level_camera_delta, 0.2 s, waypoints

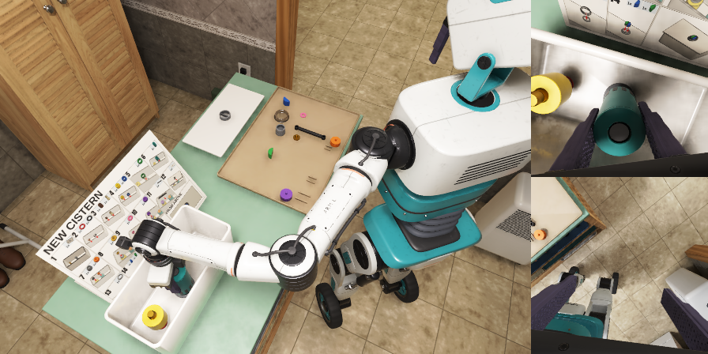R 557 670 884, 0 100 0, 96 0 30, 128. L -238 932 300, 1 100 0, 4 0 100, 57. Base. Camera 1849, 0 83 55, 100 0 0

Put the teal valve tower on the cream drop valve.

R500500500 L500510500500500500490
